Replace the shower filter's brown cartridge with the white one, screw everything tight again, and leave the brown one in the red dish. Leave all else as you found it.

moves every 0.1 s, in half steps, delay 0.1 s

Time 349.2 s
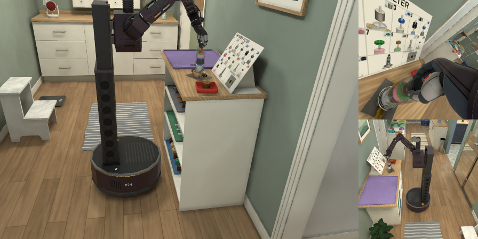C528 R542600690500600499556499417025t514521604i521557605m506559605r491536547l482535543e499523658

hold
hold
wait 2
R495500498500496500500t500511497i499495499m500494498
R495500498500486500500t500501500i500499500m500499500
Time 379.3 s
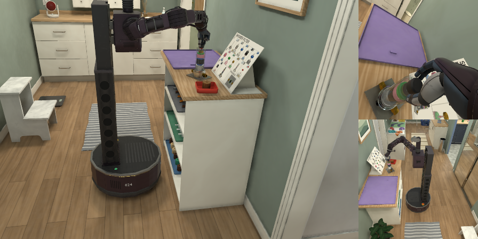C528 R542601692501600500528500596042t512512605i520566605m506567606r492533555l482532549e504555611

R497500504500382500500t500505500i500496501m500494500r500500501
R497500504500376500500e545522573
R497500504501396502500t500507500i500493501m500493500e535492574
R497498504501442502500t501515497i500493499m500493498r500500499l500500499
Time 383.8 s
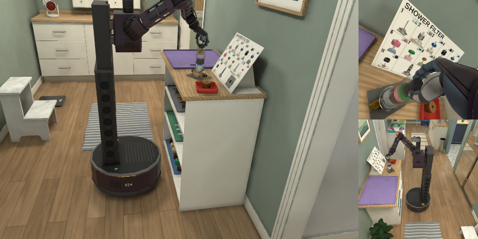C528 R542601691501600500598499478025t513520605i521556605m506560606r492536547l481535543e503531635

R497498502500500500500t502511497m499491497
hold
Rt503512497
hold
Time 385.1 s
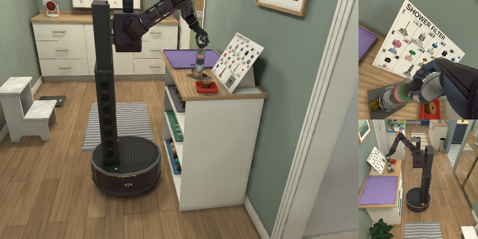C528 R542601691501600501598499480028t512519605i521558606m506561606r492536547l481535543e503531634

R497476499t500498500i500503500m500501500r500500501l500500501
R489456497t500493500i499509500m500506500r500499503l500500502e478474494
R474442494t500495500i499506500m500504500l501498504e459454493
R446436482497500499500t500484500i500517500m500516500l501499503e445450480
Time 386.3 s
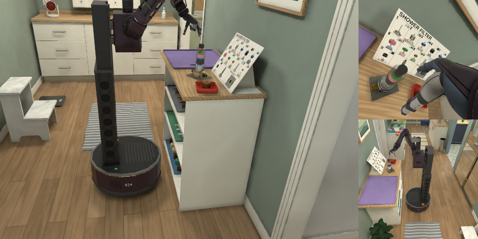C528 R526584685501600499598499480080t512493604i520585606m505586605r492533554l482532549e485517627

hold
R497500504
R498500505
hold
hold
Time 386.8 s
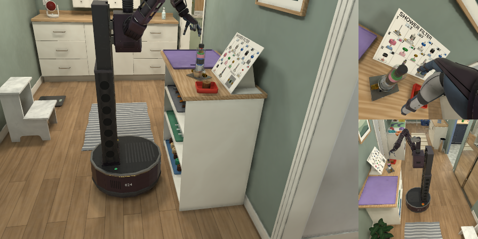C528 R526584685501600499598499480080t512493604i520585606m505586605r492533555l482532550e486517628

R499500503
hold
hold
hold
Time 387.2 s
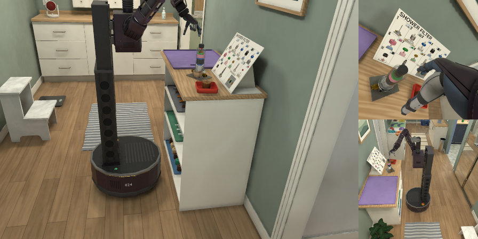C528 R526584685501600499598499480080t512493604i520585606m505586605r492533555l482532550e486517628

hold
hold
hold
hold
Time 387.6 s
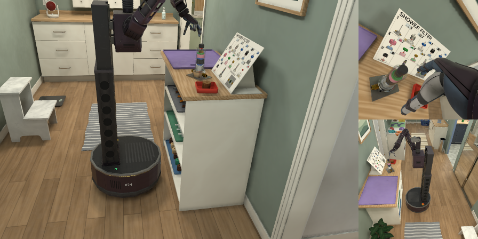C528 R526584685501600499598499480080t512493604i520585606m505586605r492533555l482532550e486517628

done
